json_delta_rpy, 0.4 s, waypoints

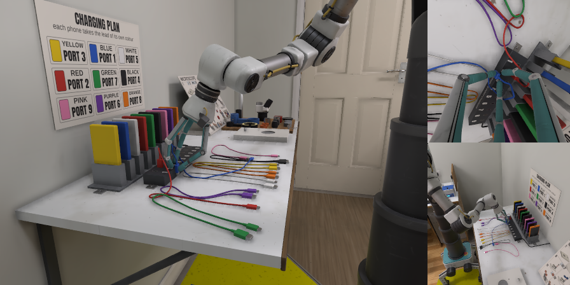R 538 -100 40, 44 -1 -90, 90 -3 44, 19, tips 0 -14 203, 15 6 200, -15 11 200. Base. Camera 214 562 286, 30 -92 -25, -95 -30 -2

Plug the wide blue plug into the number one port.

{"arm": {"position": {"x": 7.0, "y": -2.4, "z": -3.2}, "rotation": {"roll": -0.1, "pitch": -0.6, "yaw": -0.1}, "grip": 0.00, "thumb": {"thumb_x": 0.0, "thumb_y": 7.9, "thumb_z": -3.1}, "index": {"index_x": -5.8, "index_y": -1.1, "index_z": -0.5}, "middle": {"middle_x": 6.7, "middle_y": -6.7, "middle_z": -1.0}}, "base": {"forward": 0.0, "left": 0.1, "turn_left": 0.0}}
